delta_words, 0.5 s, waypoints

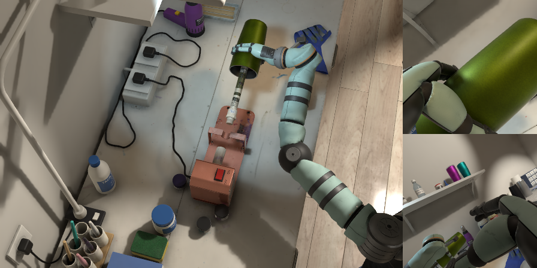R 521 1258 928, -98 5 -18, -19 -29 94, 81, tips 13 -10 103, 18 89 104, 3 89 105. L 71 1385 1055, -46 82 34, 84 53 -15, 81, tips 13 7 104, 18 -89 103, 3 -88 106. Camera 1566, -5 87 49, 100 5 0

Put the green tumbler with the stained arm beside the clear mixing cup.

R right 0 tipaway 0 L right 37 down 40 away 71 tipnear 5 cw 33 tipleft 2 close 14t500465499i499533503m501524499
